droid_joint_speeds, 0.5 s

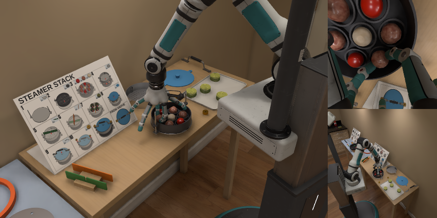R joints -39 34 115 0 30 -37, 427 294 928, 0 0 -100, 25 97 0, 158, tips 0 -119 127, 20 -7 148, 69 94 130, -67 93 131, -21 -6 147. Torso joints 774. Base. Camera -522 874 1763, 68 -44 -58, -55 -83 -2

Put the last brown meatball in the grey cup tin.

[0.00, 0.01, 0.00, 0.00, -0.01, 0.00, 0.00, 0.000, 0.000, 0.000, 0.035, -0.005, 0.010, 0.000, 0.000, 0.000, 0.000, 0.000, 0.000, -0.036, -0.006, 0.010, 0.000, 0.000, 0.000, 0.000]
